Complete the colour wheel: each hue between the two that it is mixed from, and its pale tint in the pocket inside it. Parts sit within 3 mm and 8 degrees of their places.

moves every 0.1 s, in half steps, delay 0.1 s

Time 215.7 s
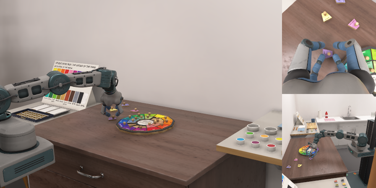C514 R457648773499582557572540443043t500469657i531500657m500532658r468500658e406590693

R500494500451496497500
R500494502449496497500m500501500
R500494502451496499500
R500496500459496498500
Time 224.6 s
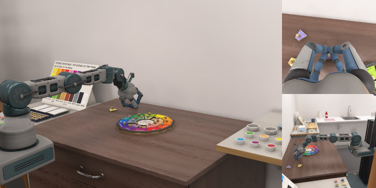C514 R485648803533577555533545417014t500486654i511500652m500518656r482500656e413596716

R423474428500446502500e492478428
R418496423500444502500e498490432
R425518430498448502500e502500443
R440536448498458502500
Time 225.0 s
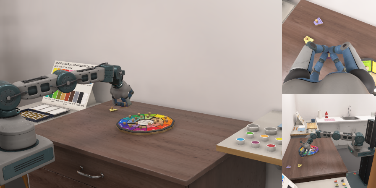C514 R470643790514576563559545433013t500486654i511500652m500518656r482500656e410592702

R460544463498472502500
R481540480500486502500
R493528495500494502500
R500514500
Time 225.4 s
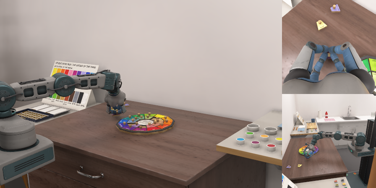C514 R461650782501576565571545446013t500486654i511500652m500518656r482500656e410594696

R502508500
R500504500
hold
hold
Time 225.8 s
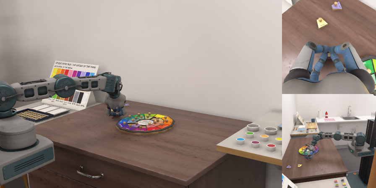C514 R461653782499576565572545447013t500486654i511500652m500518656r482500656e411595696

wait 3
R500502500
R500504500
hold
hold
